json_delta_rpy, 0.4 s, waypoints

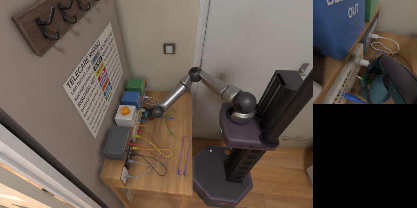R 662 -113 823, 53 9 -84, 2 -100 -9, 0, tips 18 36 107, 19 54 109, 7 45 63, -10 43 56, -22 42 51. Base. Camera 394 685 1845, 14 -67 -73, -99 -13 -6

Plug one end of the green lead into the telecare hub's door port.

{"arm": {"position": {"x": 6.9, "y": 0.6, "z": -3.1}, "thumb": {"thumb_x": 1.3, "thumb_y": 7.2, "thumb_z": -3.4}, "index": {"index_x": 1.3, "index_y": -6.1, "index_z": -3.8}, "ring": {"ring_x": -0.1, "ring_y": 0.3, "ring_z": -0.5}, "little": {"little_x": 0.4, "little_y": 0.0, "little_z": 0.1}}}
